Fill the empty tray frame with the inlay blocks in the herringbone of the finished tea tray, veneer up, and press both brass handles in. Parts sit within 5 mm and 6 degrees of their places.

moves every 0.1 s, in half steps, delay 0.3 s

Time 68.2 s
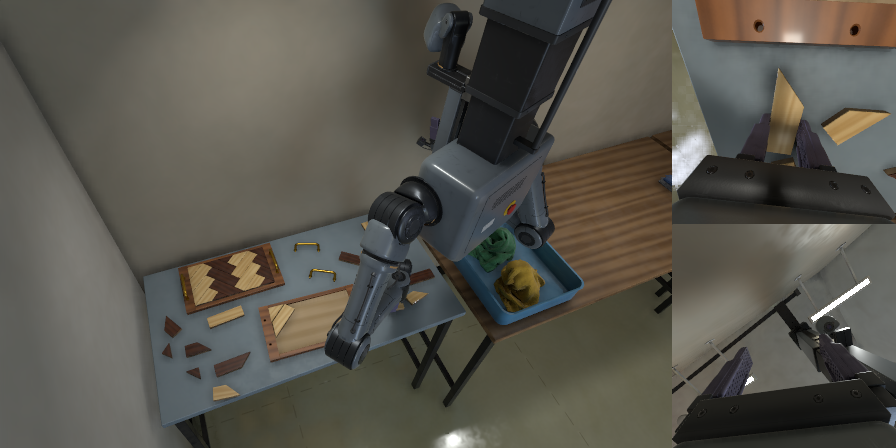C549 R592684534479402503431512429094e669751470 L560823442500600500485500599038e516745367

L468458497500490500500
L448470498500484500500
L429488499500478500500
L420498496500476500500
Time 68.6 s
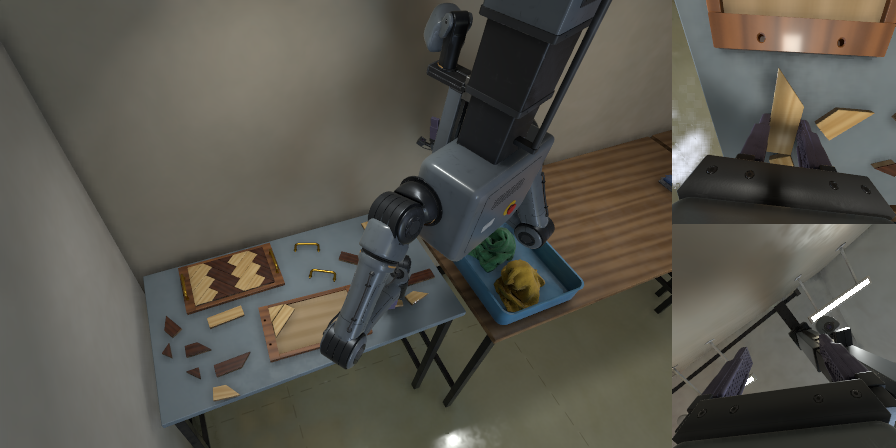C549 R592684534479402503431512429094e669751470 L557817442500600500483500598038e513743367

L412500494500474500500
L406502493500472502500
L406504493500472502500
L404506491500472502500e608526575
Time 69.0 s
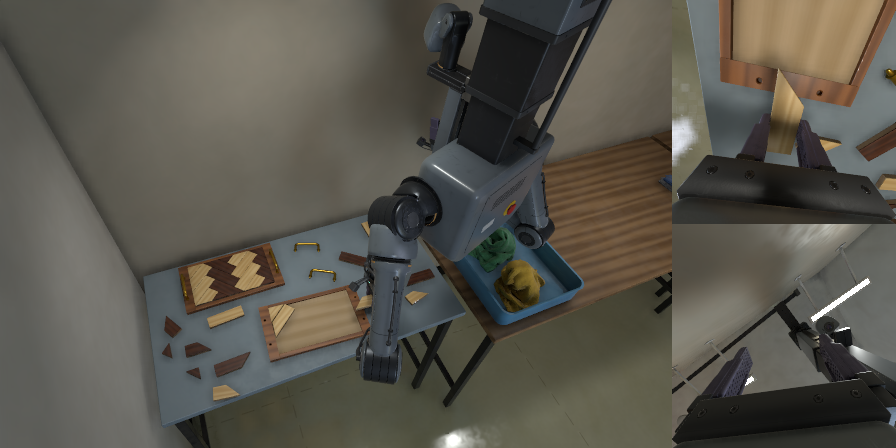C549 R592684534479402503431512429094e669751470 L541814441501600500467500594038e535739354

L405506485500470502500
L404502479500470502500
L405502471500470502500
L409502463500470502500e503534583
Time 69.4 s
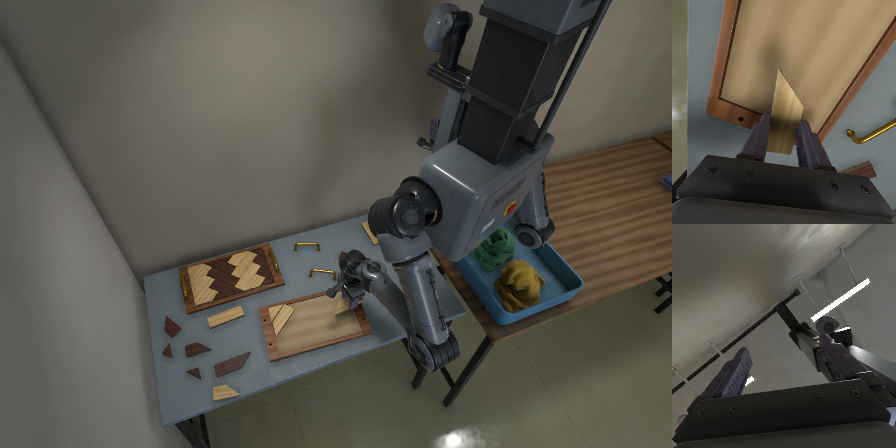C549 R592684534479402503431512429094e669751470 L520815439501600500447501585038e570742365

L414500456500470502500
L414496452500470502500
L415496448500470500500
L417498451500472500500
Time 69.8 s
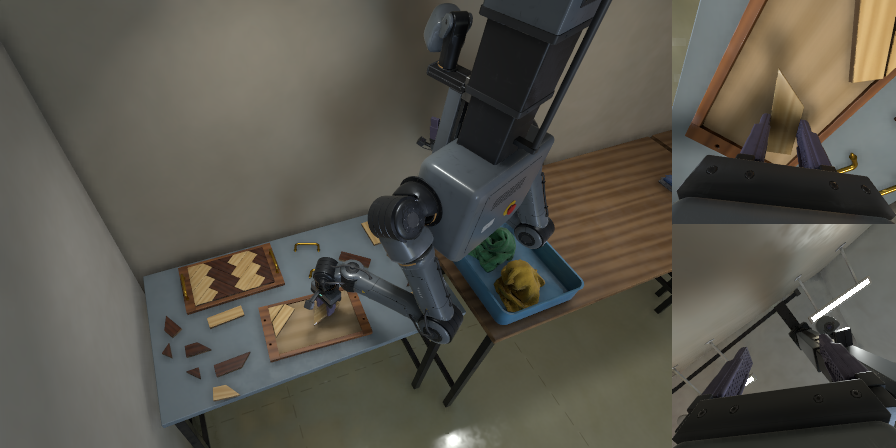C549 R592684534479402503431512429094e669751470 L500815431501600500429500571038e578749387

L422498455500474502500
L433498461498478502500
L450500472e451516504
L465504480500498500500
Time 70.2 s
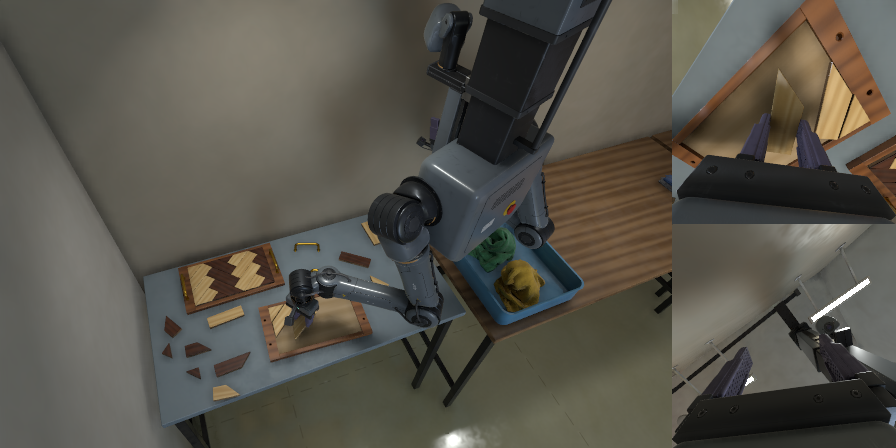C549 R591684534479402503431512429094e669751470 L482814420501600501415500553038e571756401

L479510489
L489512494
L494510497
L498508500
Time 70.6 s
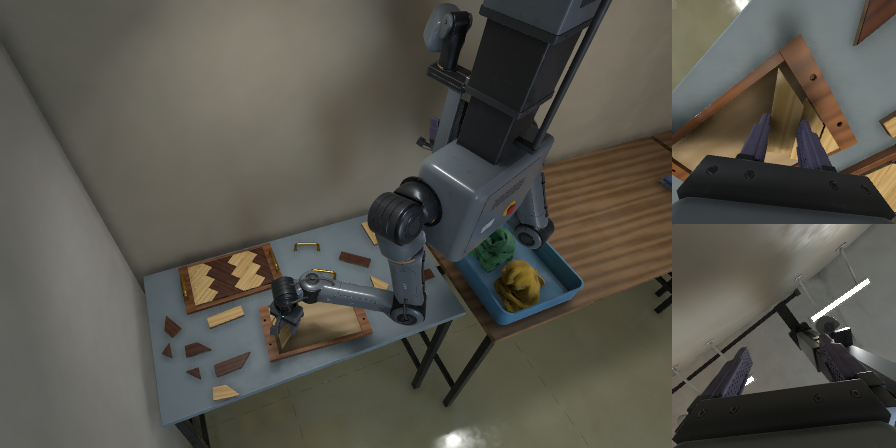C549 R591684534479402503431512429094e669751470 L472815414501600501412500547038e561760404

L500504500
hold
hold
L500500500
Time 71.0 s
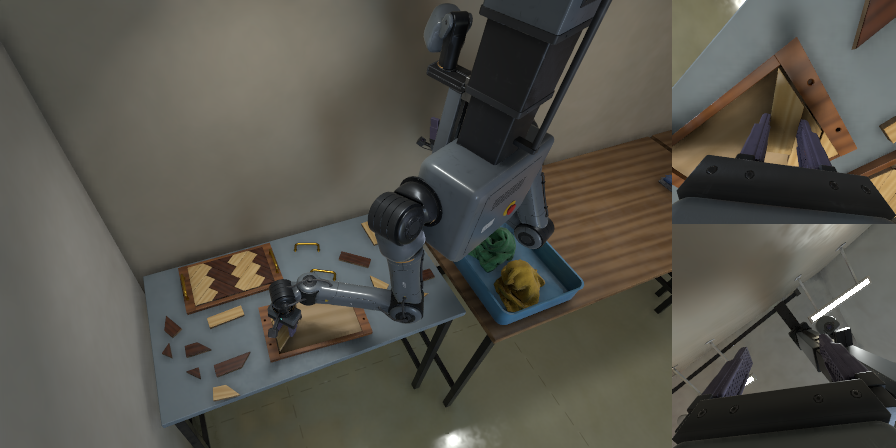C549 R591684534479402503431512429094e669751470 L471817413500600500412500547038e560760406

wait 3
L500502500
L500504500
L500506502
L500506502
L500506502
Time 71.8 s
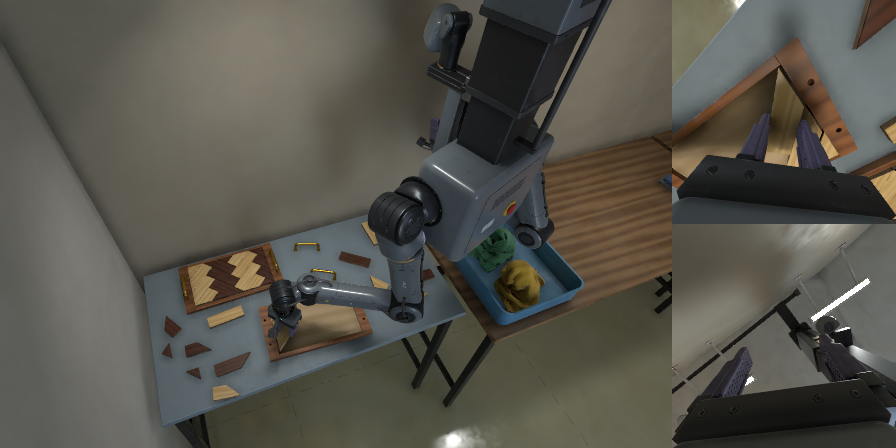C549 R591684534479402503431512429094e669751470 L471817413500600500412500547038e560760406

L500506500
L500506500
L500506500
L500506500
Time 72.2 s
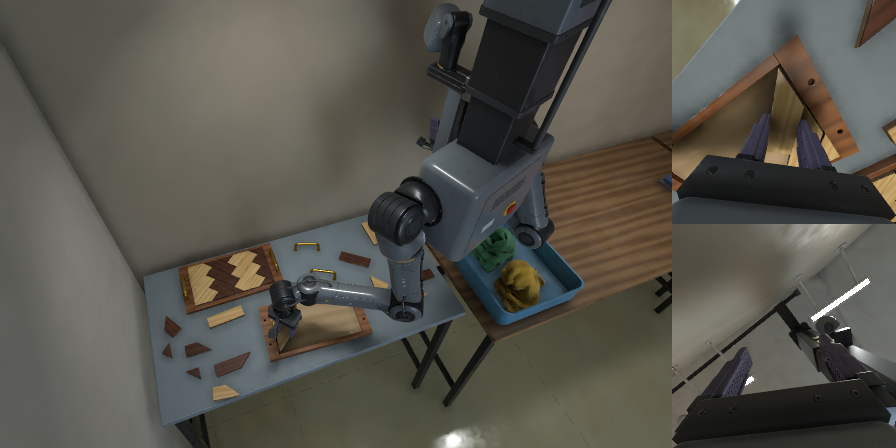C549 R591684534479402503431512429094e669751470 L471819414500600500412500547038e560760407

hold
L498502500
L496500499
L494500499
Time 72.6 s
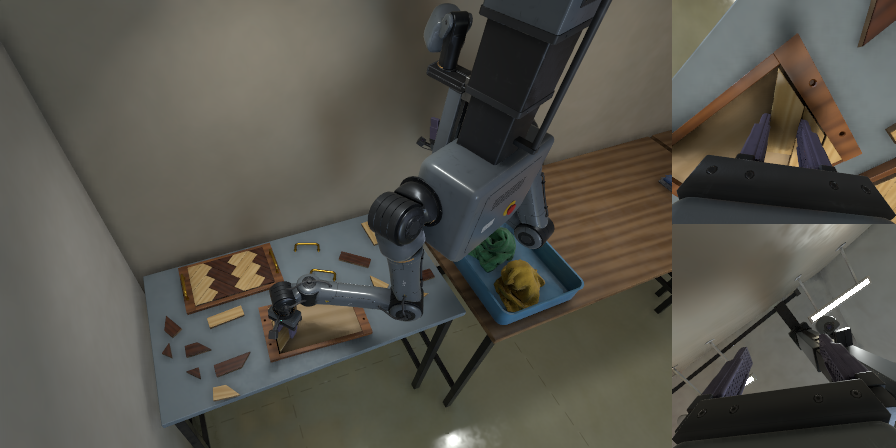C549 R591684534479402503431512429094e669751470 L471820414500600500412500547038e560760408

L494500499500500500497
hold
hold
hold
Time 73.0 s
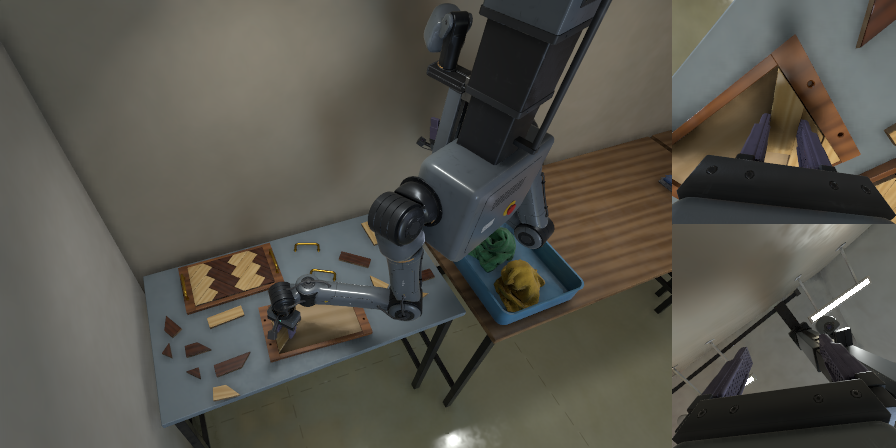C549 R591684534479402503431512429094e669751470 L470820413500600501412500547038e559761408

hold
hold
hold
hold
L500500500500500500514
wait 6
